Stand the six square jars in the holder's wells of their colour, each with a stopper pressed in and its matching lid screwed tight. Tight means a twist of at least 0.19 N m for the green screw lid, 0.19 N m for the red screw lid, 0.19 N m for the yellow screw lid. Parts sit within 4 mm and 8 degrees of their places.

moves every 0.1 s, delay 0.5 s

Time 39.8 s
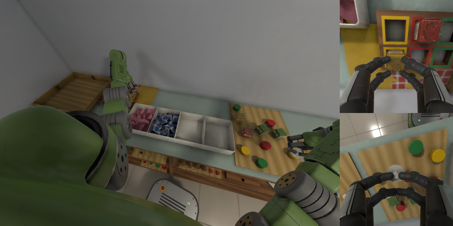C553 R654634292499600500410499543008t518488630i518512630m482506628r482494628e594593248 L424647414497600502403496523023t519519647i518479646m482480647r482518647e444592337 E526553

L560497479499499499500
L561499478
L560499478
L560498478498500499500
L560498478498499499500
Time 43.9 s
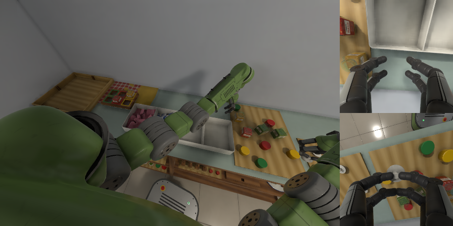C553 R658633289500600500410500543008t518488630i518512630m482506628r482494628e596592248 L582639361500600500402500518042t519529647i518471647m482471647r482529647e523592312 E526553

B521453498
B521455499
B518461499
B513471499
B507484499
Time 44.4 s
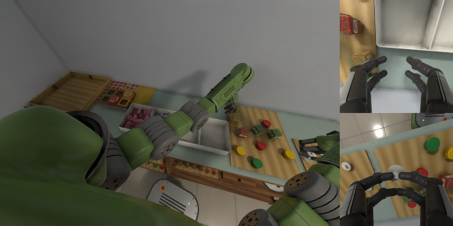C553 R659633290501600500410501543008t518488630i518512630m482506628r482494628e601592248 L583639361500600500402500518042t519529647i518471647m482471647r482529647e529592312 E526553

hold
hold
hold
hold
hold
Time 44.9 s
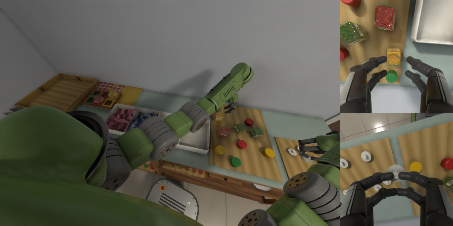C553 R656634290499600500410499543008t518488630i518512630m482506628r482494628e593592248 L580640361499600500402499518042t519529647i518471647m482471647r482529647e521593312 E526553

hold
L499499499
hold
hold
hold
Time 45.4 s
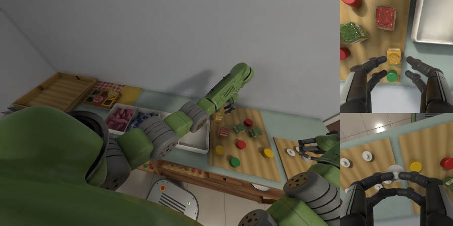C553 R658633289500600500410500543008t518488630i518512630m482506628r482494628e597592248 L582639361500600500402500518042t519529647i518471647m482471647r482529647e524592312 E526553

L499508500
L500518500500499500500
L499519500
L498516500t500496500i500503500m500503500r500497500
L498512499t500491500i500508500m500509500r500491500
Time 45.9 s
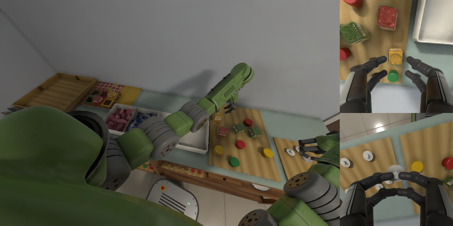C553 R658633290500600500410500543008t518488630i518512630m482506628r482494628e596592248 L582639361500600500402500518042t519529647i518471647m482471647r482529647e524592312 E526553

L498507499t500487500i500512500m500512500r500487500
L498502499t500488500i500512500m500512500r500487500
Lt500494500i500505500m500506500r500494500
Li500502499m500502499r500498499
L497498499t500493496i500510496m500510496r500491496
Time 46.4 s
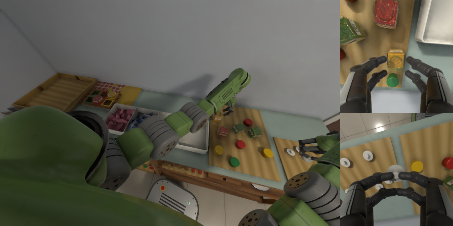C553 R658634289500600500410500543008t518488630i518512630m482506628r482494628e595592248 L582648361499600500401499517039t519527647i518472647m482472647r482528647e523594312 E526553

L498491499t500487494i500517493m500517493r500483493
L497480499t500485493i500522491m500522491r500480491
L491463501
L480454504
L463462510
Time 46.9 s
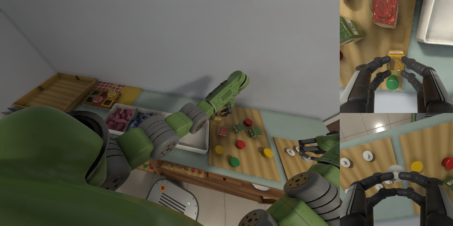C553 R658633290500600500410500543008t518488630i518512630m482506628r482494628e596592248 L582649362500600500401500517021t519517647i518480647m482481647r482517647e523594312 E526553

L448478515
L441491518
L439497519
L438499518
L439499517499501501500
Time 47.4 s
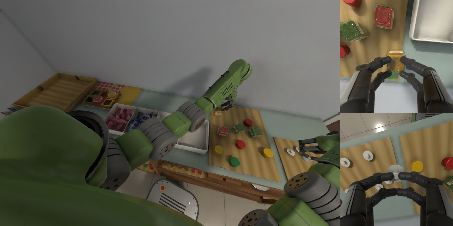C553 R658634290500600500410500543008t518488630i518512630m482506628r482494628e595592249 L574632364500600501401500517018t519516646i518482646m482483646r482516646e519594314 E526553

L439499518
L439499518
L438499518
L438500517
L438500516500501501500
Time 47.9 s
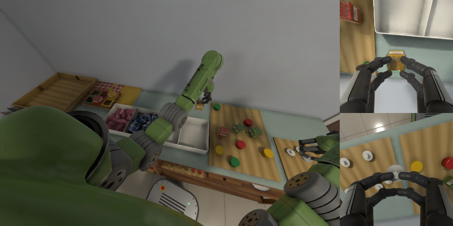C553 R658633289500600500410500543008t518488630i518512630m482506628r482494628e596592248 L543630374501600500402501517018t519516646i518482646m482483646r482516646e501596315 E526553

L438500514
L438499513
L438499512
L439499510
L439498509
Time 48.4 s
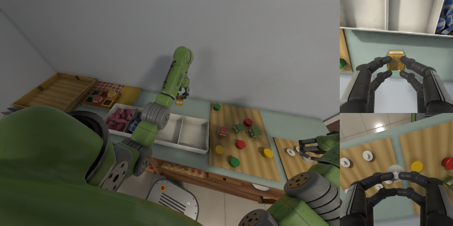C553 R658633289500600500410500543008t518488630i518512630m482506628r482494628e596592248 L511630384501600500402501518017t520515646i518482646m482483646r482516646e484596316 E526553

L439499508
L439499507
L438499506500501501500
L439499505
L439498504
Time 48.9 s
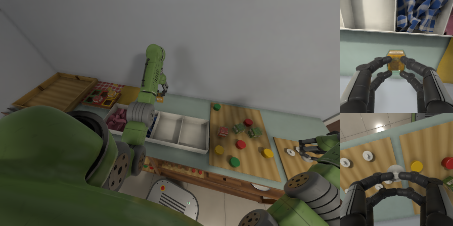C553 R658633289500600500410500543008t518488630i518512630m482506628r482494628e596592248 L478631390500600500402500519017t520515646i518482646m482483646r482516646e469595318 E526553

L439498502
L439498501
L439499500
L439499500t498487495i501520492m501520491r501482492
L439498501501501500500i501520492m501520491r501482492
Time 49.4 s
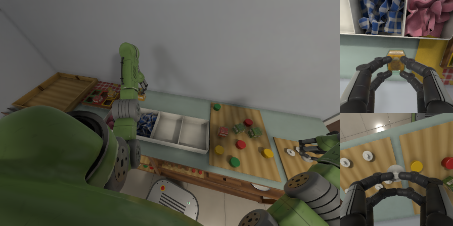C553 R658633289500600500410500543008t518488630i518512630m482506628r482494628e596592248 L445631394500600499402500520017t520515646i518482646m482483646r482516646e454593321 E526553

L439498501i501519492m501520491r501482492
L440499500i501519492m501520492r501481493
L443504500i501519492m501520492r501481493
L449510500i501519492m501520492r501481492
L467514500i501519492m501520492r501481492
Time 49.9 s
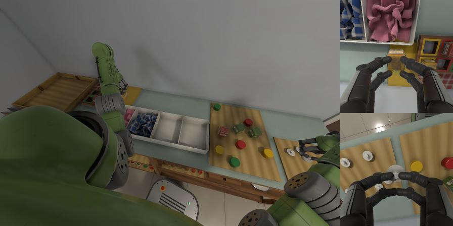C553 R658633289500600500410500543008t518488630i518512630m482506628r482494628e597592248 L411631395501600499402501520017t519516646i518482646m482483646r482516646e438589326 E526553

L485515500i501519493m501520492r501481492
L498509500i501519493m501520492r501481492
Li501519493m501520492r501481492
L502498499i502519492m502520492r502481492
Li502519492m502520492r502481492
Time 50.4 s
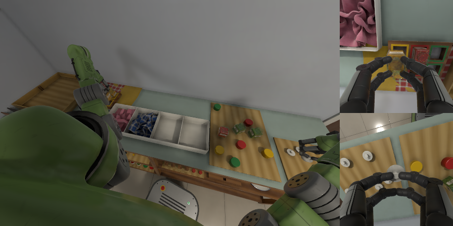C553 R659633289500600500410500543008t518488630i518512630m482506628r482494628e597592248 L384636395501600499402501521017t519516646i518483646m482483646r482516646e422582330 E526553

Li502519492m502520492r502481492
L502500498501501501500i502519492m502520492r502481492
L504502497501502501500i502519492m502520492r502481492
L504503497i502519492m502520492r502481492
L502504498500501501500i502519492m502520492r502481492
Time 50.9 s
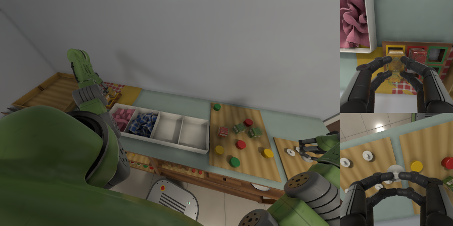C553 R658633289500600500410500543008t518488630i518512630m482506628r482494628e597592248 L382638396500600500402500521017t519516646i518483646m482483646r482516646e422584330 E526553

L502510498i502519492m502520492r502481492
L501515498i502519492m502520492r502481492
L501514498i502519492m502520492r502481492
L500511498t499490496i501514494m501515494r501485494
Lt500497499i500505499m500505499r500495499
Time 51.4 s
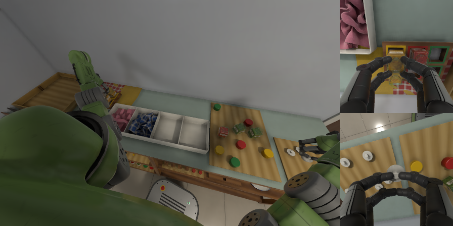C553 R658633289500600500410500543008t518488630i518512630m482506628r482494628e597592248 L383641395499600501403499523017t519516646i518483646m482483646r482516646e423587329 E526553

Lt500501500i500499500m500499500r500501500
L501498499t500501500i500499500m500499500r500501500
L501497499t500499500i500501500m500501500r500499500
L503489498t499500500i500500499m500500499r500500499
L508480497t499503500i500497500m500496500r500503500
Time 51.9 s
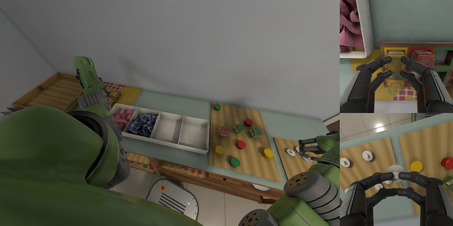C553 R658633290500600500410500543008t518488630i518512630m482506628r482494628e597592248 L383647395499600501403499523018t519516646i518482646m482483646r482516647e423591328 E526553

L524473496t499511499i500490499m500489499r500511499
L542473494t499517499i500483500m500484500r500516499
L555483491t500512500i500489500m500489500r500512500
L562494491499500499500t500505500i500495500m500495500r500505500
L563500492
